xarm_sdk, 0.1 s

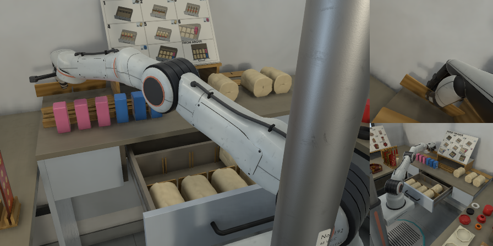R 984 395 206, 61 7 -79, 79 7 61, 0, tips 21 53 176, 33 72 179, 10 72 178, -14 61 80, -31 59 72. Base. Camera -231 335 583, 85 -30 -44, -34 -94 -1
arm.set_servo_cartesian([983.6, 394.6, 206.5, 142.2, -0.7, 95.4])
arm.set_gripper_position(0)
arm.move_thumb(20.9, 53.5, 176.1)
arm.move_index(33.0, 72.2, 178.7)
arm.move_middle(10.0, 72.5, 178.1)
arm.move_ring(-14.4, 61.0, 79.5)
arm.move_little(-31.0, 59.0, 72.1)
base.move(0.0, 0.0, 0.0)

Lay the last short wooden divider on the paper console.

arm.set_servo_cartesian([985.9, 392.3, 205.0, 142.2, -0.7, 95.4])
arm.set_gripper_position(2)
arm.move_thumb(22.8, 77.6, 167.1)
arm.move_index(29.8, 59.0, 173.7)
arm.move_middle(7.9, 59.6, 171.2)
arm.move_ring(-14.6, 61.4, 79.3)
arm.move_little(-30.2, 58.9, 72.1)
base.move(-0.2, 0.0, 0.0)
